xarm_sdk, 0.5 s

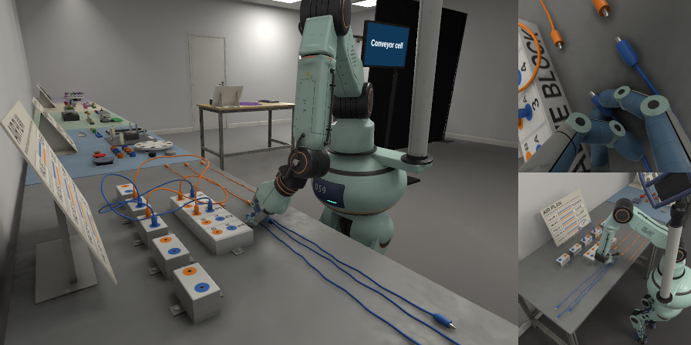R 403 46 11, 22 -62 -75, -26 70 -66, 18, tips 0 28 103, 11 -4 141, -11 -2 142. Base. Camera 826 714 390, -53 -79 -30, -83 55 1
arm.set_servo_cartesian([403.3, 46.2, 11.5, -138.6, -0.2, -160.0])
arm.set_gripper_position(109)
arm.move_thumb(0.0, 28.4, 102.8)
arm.move_index(10.9, -4.0, 141.4)
arm.move_middle(-11.1, -2.1, 142.3)
base.move(0.0, 0.0, 0.0)

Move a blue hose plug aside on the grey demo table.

arm.set_servo_cartesian([403.6, 34.5, 44.8, -138.6, -0.2, -160.5])
arm.set_gripper_position(101)
arm.move_thumb(0.0, 28.4, 102.3)
arm.move_index(-9.8, -5.2, 129.2)
arm.move_middle(8.9, -5.1, 130.0)
base.move(-0.1, 0.0, 0.0)
